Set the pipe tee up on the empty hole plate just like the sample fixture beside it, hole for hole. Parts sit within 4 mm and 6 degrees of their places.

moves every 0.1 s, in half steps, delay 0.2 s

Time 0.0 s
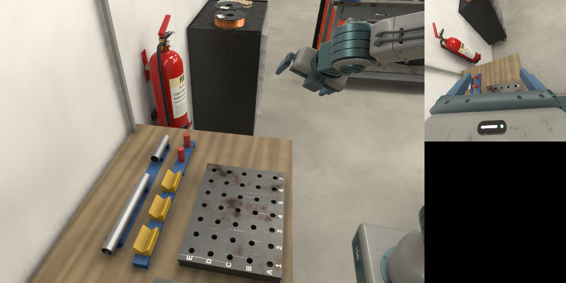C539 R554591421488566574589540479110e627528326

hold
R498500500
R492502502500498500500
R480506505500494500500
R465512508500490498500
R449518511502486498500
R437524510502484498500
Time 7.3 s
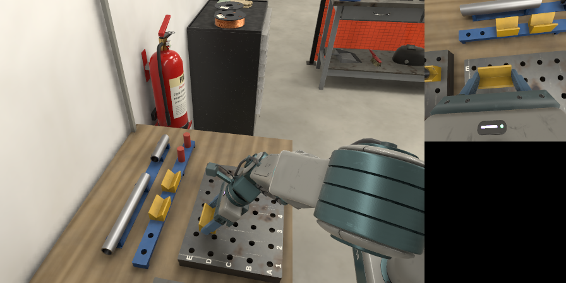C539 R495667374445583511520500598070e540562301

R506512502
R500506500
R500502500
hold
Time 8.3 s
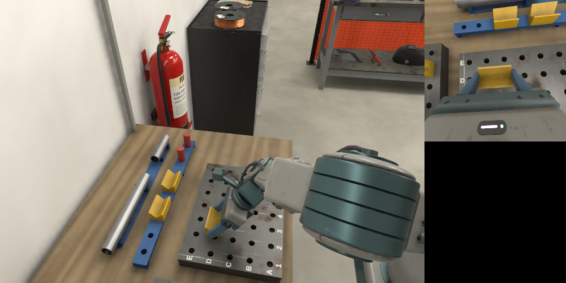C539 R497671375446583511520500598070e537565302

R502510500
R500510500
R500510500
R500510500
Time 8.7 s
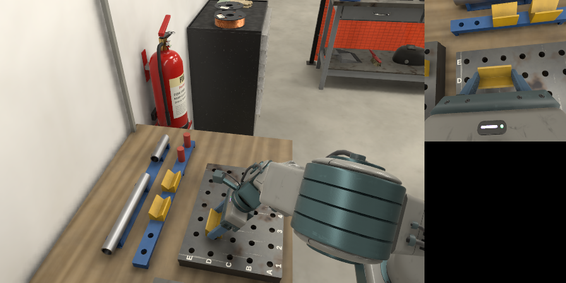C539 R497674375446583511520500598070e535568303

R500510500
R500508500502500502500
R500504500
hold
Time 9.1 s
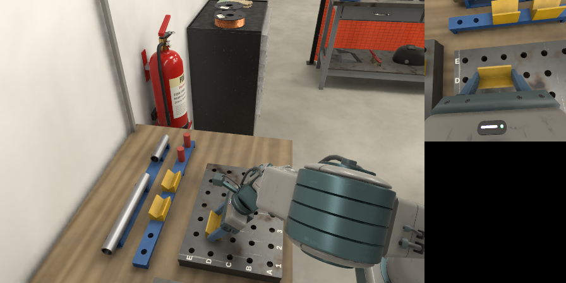C539 R497676375446583511520500598070e533570303

hold
R500502500500500500514
R500500500
hold
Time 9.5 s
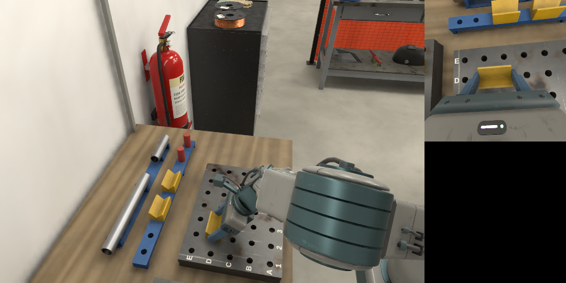C539 R497676375445583511520500598070e533570303

hold
hold
R504488500e506494492
R508476500
R504462502
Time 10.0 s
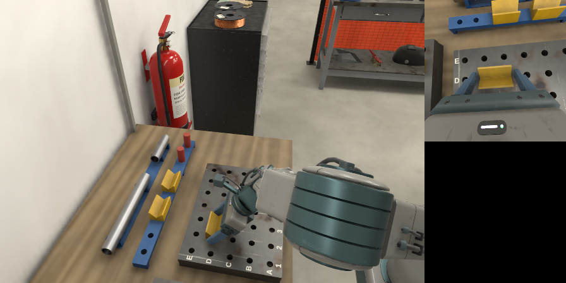C539 R497676375445583511520500598084e533570303

R492456508
R463464518
R434478530
R415490539e474520526
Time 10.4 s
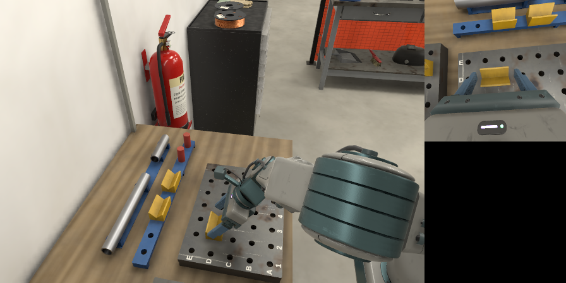C539 R497669376445583511520500598084e538564303

R409494543e466530528
R407494540500500498500e466534532
R409496541e468536532
R422502535
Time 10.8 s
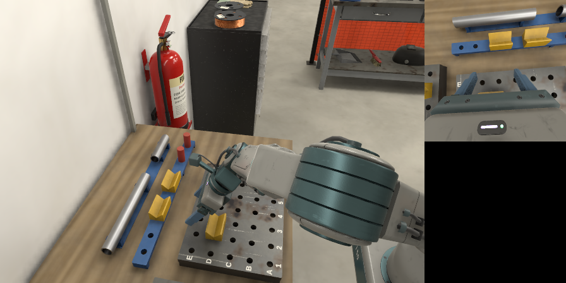C539 R481666383445583511520500598084e534567308

R438508526
R459512518
R475516511
R486514505
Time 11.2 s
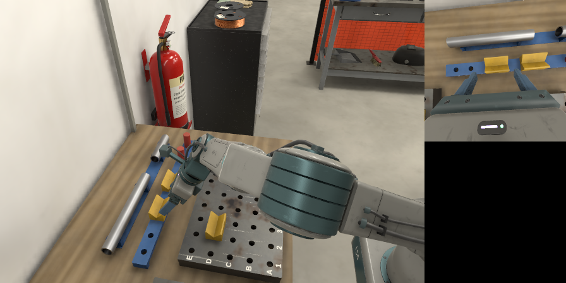C539 R464666391446583511520500598084e527574315

R492510504
R496506502
hold
hold
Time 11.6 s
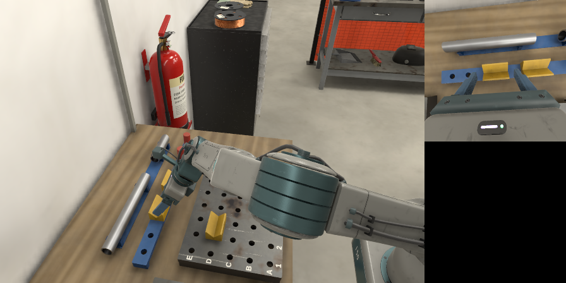C539 R460669393446583512520500598084e525578317

hold
R496508500
R492520502498500500500
R490532503
R488536503
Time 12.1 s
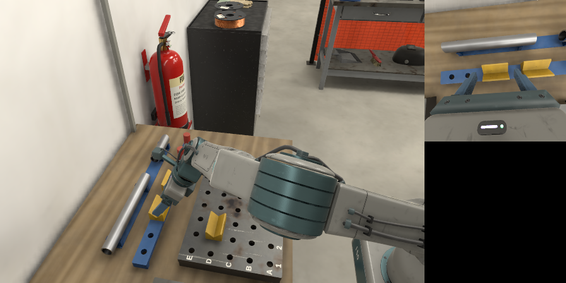C539 R460670393446583512520499598084e525578317

R488530503
R492524502500498500500
R496516502
R498510500
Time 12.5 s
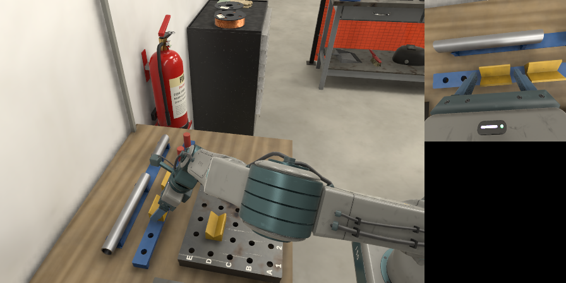C539 R457677393446583511520500598084e522583319

Re496510496
hold
R500500500
hold
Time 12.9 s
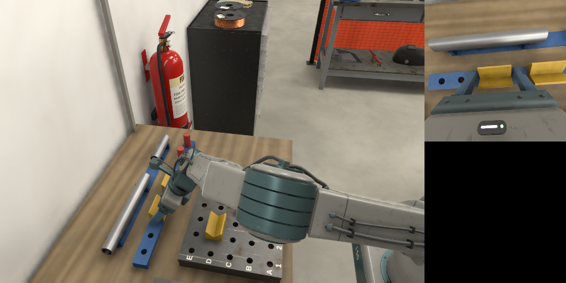C539 R456679393446583510519500598084e521586320

R500500500500500500460
R500500500500500500460
R500500500500500500460
R500500502500500500490
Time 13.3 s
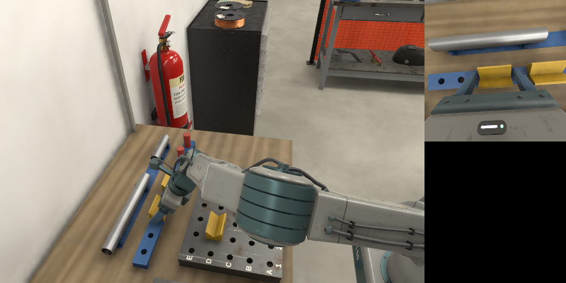C539 R456679393446583510519500598070e521586320

R500500500500500500490
R500500500500500500490
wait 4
R500486500
R500472500500502500500
R510454503500508500500
R522448503500516500500
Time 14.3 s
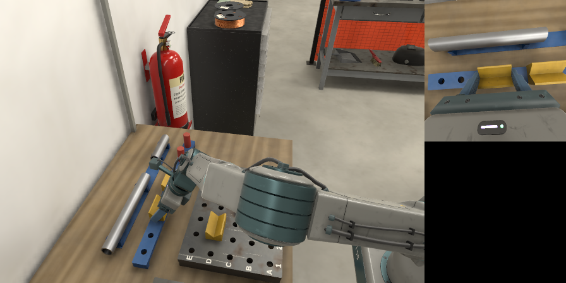C539 R456679393446583510519500598070e521585319

R536460506500524500500
R548478509500532500500
R551490511500536500500
R553492511502536500500e514490465
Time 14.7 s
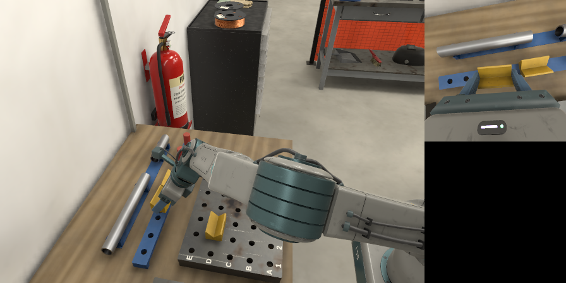C539 R461669394447583516530500595070e525578316

R556496509502538500500
R554496509500538500500
R554494509500536500500
R556494509500536498500
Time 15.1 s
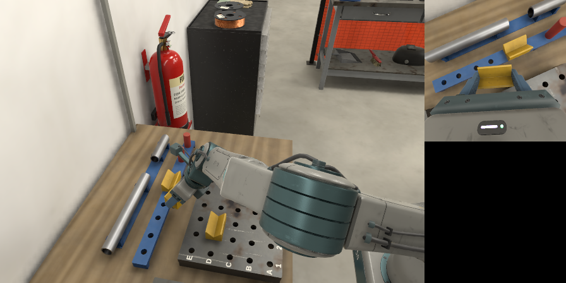C539 R472668396453583530555500584070e528575309

R556494509500538498500
R554496509500538500500
R556496509500536500500e506504472
R556494507500536500500e504508470
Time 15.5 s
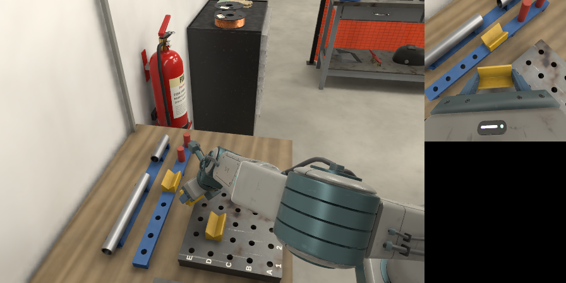C539 R484667398464583542576500565070e531572304

R556494505502538500500e504512470
R558496508502538498500e502520470
R556496507500538498500e498530468
R556494507500538500500e494536468
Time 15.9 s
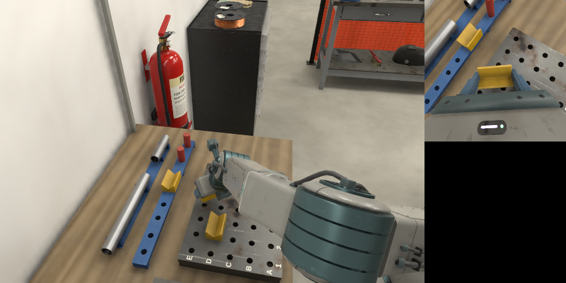C539 R496666400476583550591501542070e533573298

R556494505500536500500e492540467
R558496506500536500500e492542471
R558496506500538500500e491544477
R556496505500538500500e489544483
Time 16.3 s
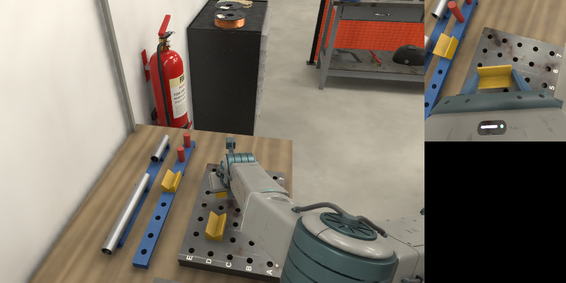C539 R508666401491583554599501516070e532580292

R548502505500532498500e489536489
R540510502500526498500
R528518502500518500500
R518522501502512500500
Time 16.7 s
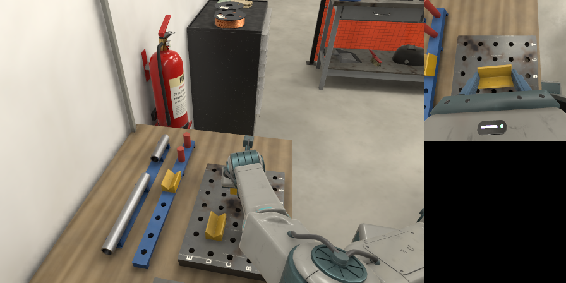C539 R519666402505584555599501489070e530589288

R508518502
R504514500
hold
R500502500
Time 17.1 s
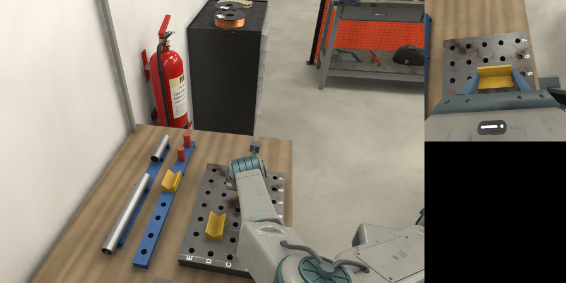C539 R524670403511583554598501479070e528593288

hold
hold
hold
R500500500
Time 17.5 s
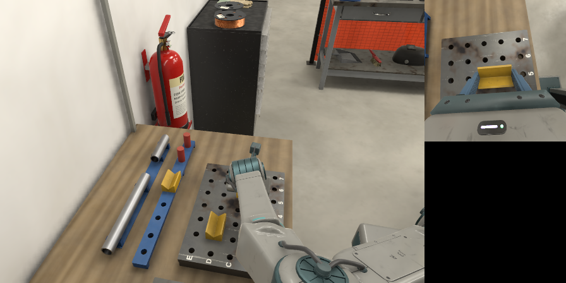C539 R524671403511583554598500479070e528594288

R500504502
R500508506498498500500
R498510504
R498510502
R500510500
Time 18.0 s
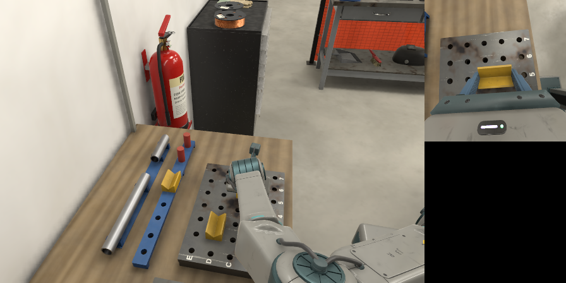C539 R524672403511584554598500480070e527594289

R502510500
R502510500
R500512500
R500510500
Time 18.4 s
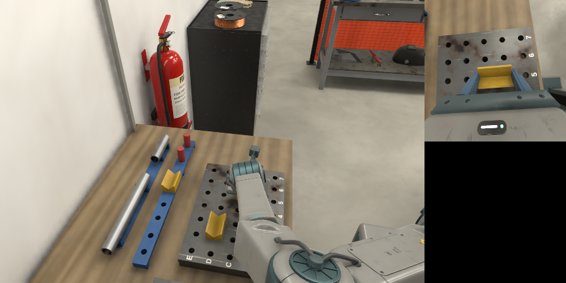C539 R524675403510584554598500480070e526594290

R500508500
hold
hold
R500500500500500500514
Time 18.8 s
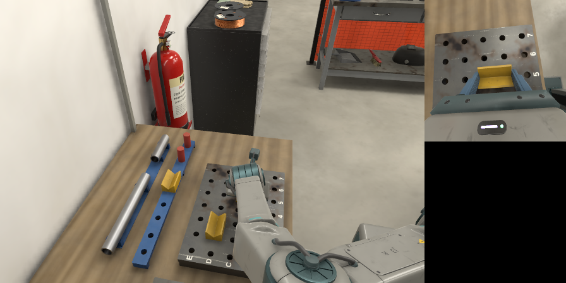C539 R524677403510584554598501480070e526595291

hold
hold
R502498500
hold
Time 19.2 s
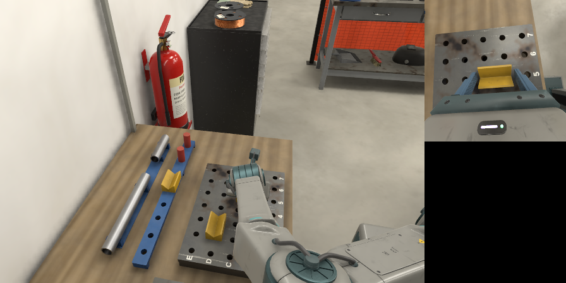C539 R524677403510584554598501480084e526595291

hold
hold
R498488496
R496474492
R489458489500494500500
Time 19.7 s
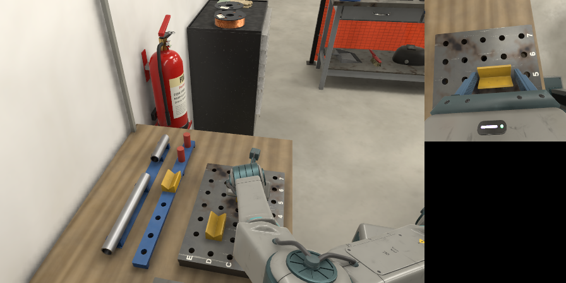C539 R524677403510584554598501480084e526595291

R479448491500486500500
R468458500500476500500
R457476509500468500500
R453492515500464500500
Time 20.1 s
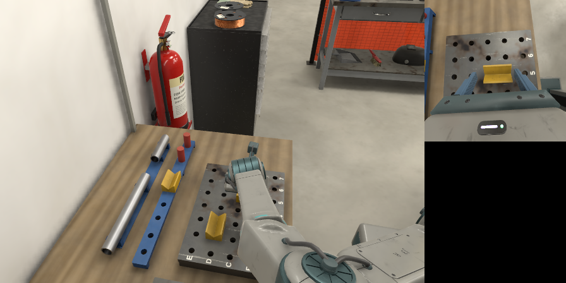C539 R521668401508584554599501485084e529590288

R453496517500462500500e504454540
R455498517500462500500e503454546
R453498517500464502500e507450553
R453498517500464502500
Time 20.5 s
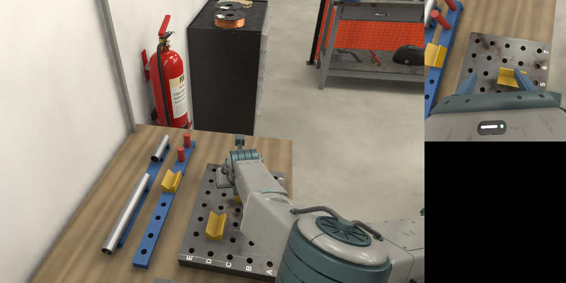C539 R512665404494584555599500511084e531580294

R453498517500462500500
R453498517502462500500
R453498517502464502500
R453498515500462502500
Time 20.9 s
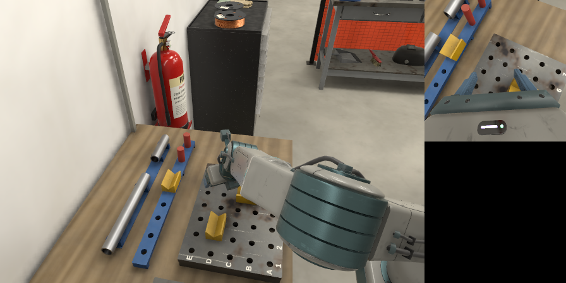C539 R502665408479583551593500537084e532571305

R453496515500462502500
R453498515500462502500
R455498515500462500500
R455498515500464500500
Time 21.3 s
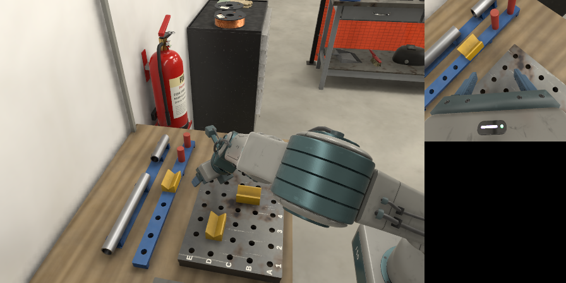C539 R492664412465583544579500561084e532568315

R455498515500464502500e486514537
R455498513500462502500e486516539
R457498513500462502500
R457500513500464502500
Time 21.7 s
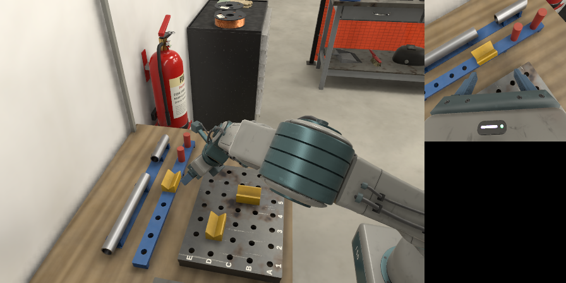C539 R482664415455583533559500580084e529570324

R457500513500466502500
R459506512500468502500
R465514512500474500500
R473522508500482500500
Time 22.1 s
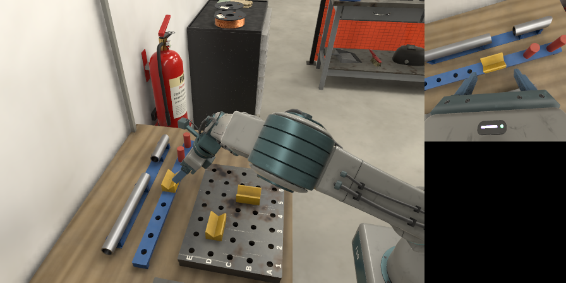C539 R472664418447582520535500594084e527573333

R480524505500490502500
R488520503500496502500
R494514502
hold
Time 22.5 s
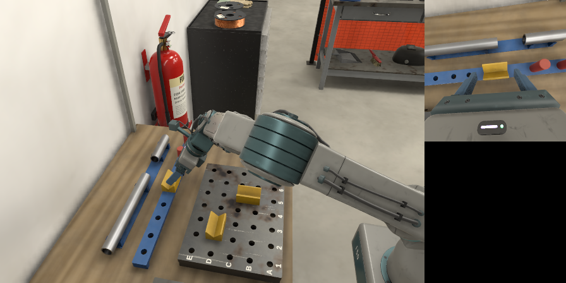C539 R466668420444582512521500598084e524578340

R500502500
hold
hold
R496508500500498500500
R494518500
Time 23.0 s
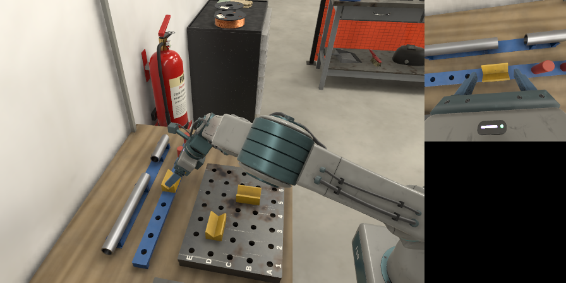C539 R465670420444582512521500598084e524580341

R490530501
R488534501500498500500
R490530501
R492522504e492522502
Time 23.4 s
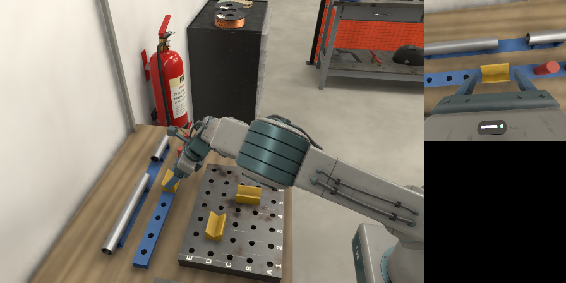C539 R464673420444582511520500598084e523582342

R496514502
R496508500
hold
R500502500
